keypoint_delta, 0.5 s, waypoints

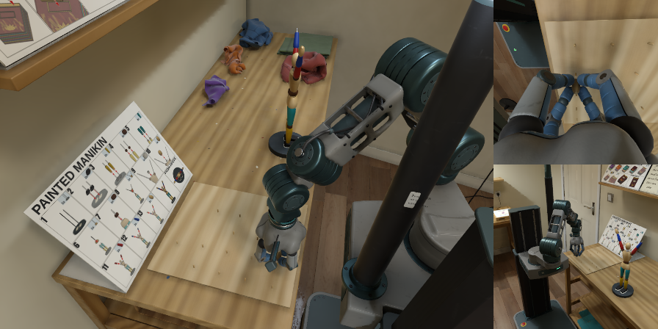R 78 698 424, 2 100 7, -47 -5 88, 15, tips 0 -16 157, 17 0 158, 0 17 158, -17 0 157. Base. Camera 758, 0 68 73, 100 0 0

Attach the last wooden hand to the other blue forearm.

R500313479497499510509501484t500502499i497500499m500497499r502500499 B500500500
